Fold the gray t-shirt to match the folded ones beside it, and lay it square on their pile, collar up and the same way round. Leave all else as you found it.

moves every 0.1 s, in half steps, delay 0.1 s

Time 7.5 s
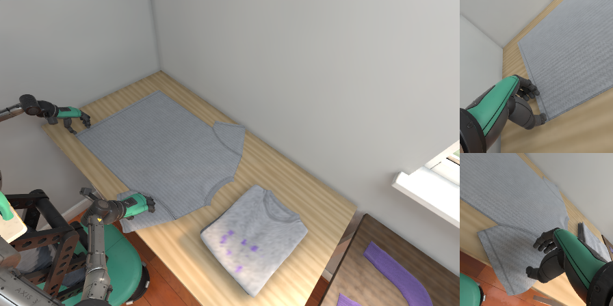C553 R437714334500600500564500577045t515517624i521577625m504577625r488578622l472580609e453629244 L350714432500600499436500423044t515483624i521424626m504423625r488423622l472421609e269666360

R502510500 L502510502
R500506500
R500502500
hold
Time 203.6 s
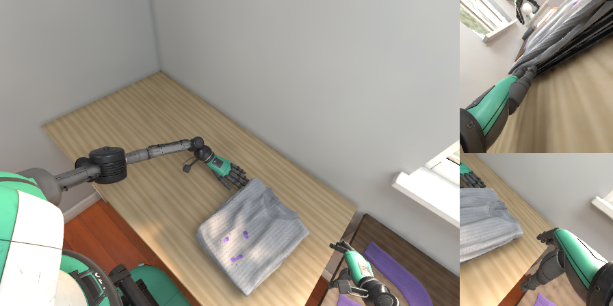C553 R601687287484598514531492595096t515487623i521606624m504606625r488607622l472604602e548626197 L520721375528596495416527547029t555396575i527357597m505348604r482355597l460377585e427651344

Lm500499497
Lm500499497
Lm500499496
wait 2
Lm500499499
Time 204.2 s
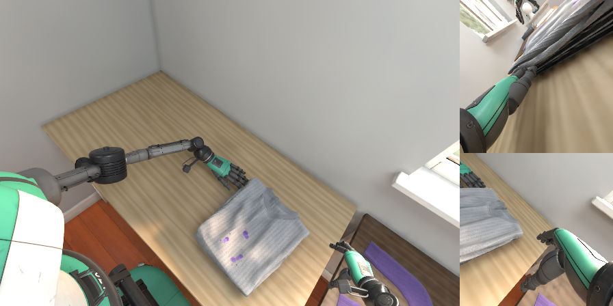C553 R601687287484598513531492595096t515487623i521606624m504606625r488607622l472604602e548626197 L520721376528596495416527547029t555396575i527357597m504347600r482355597l460377585e427651344

Lm500499501
Lm500500502
hold
hold
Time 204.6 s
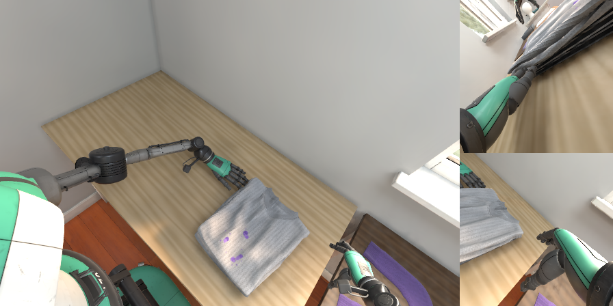C553 R601687287484598514531492595096t515487623i521606624m504606625r488607622l472604602e548626197 L520721375528596495416527547030t555396575i527357597m504346602r482355597l460377585e427651344

hold
Lm500501501
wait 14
Lm499501501
hold
hold
Lm500501501
hold
R498502500 L498500502
R498506500500502500500 L496500502502500500500
R496512502498504502500 L496500504
R494514502498506502500 L494500504m500499500
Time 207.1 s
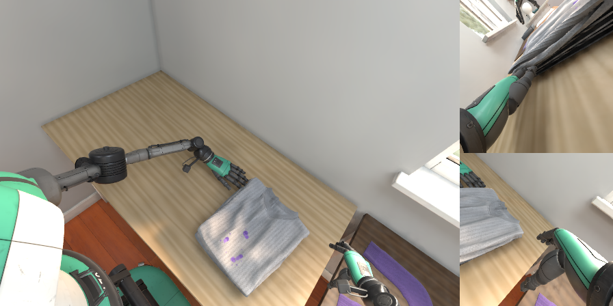C553 R601689287484598513532493595096t515487623i521606624m504606625r488607622l472604602e548627197 L519721376528596496416526548029t555396575i527357597m504348603r482355597l460377585e426651345

R492518504498508500500 L494498506
R492522502498510500500 L490500506
R488526504498512500500 L490500508502500498500m500499499
R486532506498512502500 L488500510m500498498
